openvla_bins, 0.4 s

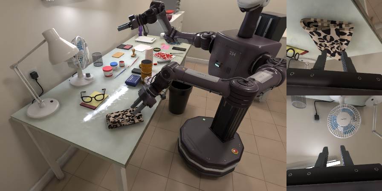R -148 -429 1022, -94 26 20, 0 60 -80, 30. L -46 72 830, -68 69 25, 30 58 -76, 37. Camera 631, 1 -80 -60

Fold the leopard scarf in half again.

128 128 128 128 128 128 70 128 148 144 133 110 117 88
